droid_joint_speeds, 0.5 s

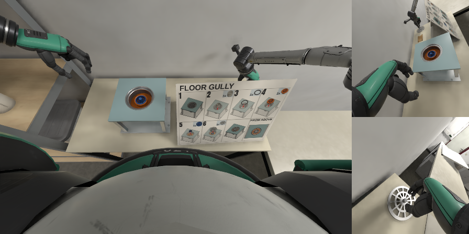R joints 88 40 -123 73 -117 74 -53, 540 -377 49, 0 0 -100, 17 -99 0, 28, tips 11 29 124, 21 72 125, 4 72 125, -10 40 66, -21 39 60. L joints 12 53 15 111 88 -97 -40, 401 341 274, 0 0 -100, -50 87 0, 47, tips 15 -16 125, 24 -78 125, 6 -78 125, -10 -40 66, -21 -39 60. Torso joints 337. Base. Head 0 62. Camera 82 0 572, 43 0 -90, 0 -100 0

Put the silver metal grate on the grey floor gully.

[0.00, 0.00, 0.00, 0.00, 0.00, 0.00, 0.00, 0.53, 0.002, -0.048, 0.004, -0.006, 0.041, 0.003, 0.002, -0.044, -0.042, 0.000, 0.000, 0.000, 0.000, 0.000, 0.000, 0.00, 0.00, 0.00, 0.00, 0.00, 0.00, 0.00, 0.51, 0.000, 0.000, 0.000, 0.000, 0.000, 0.000, 0.000, 0.000, 0.000, 0.000, 0.000, 0.000, 0.000, 0.000, 0.000, 0.000, 0.000, 0.000, 0.000, 0.00, 0.00]
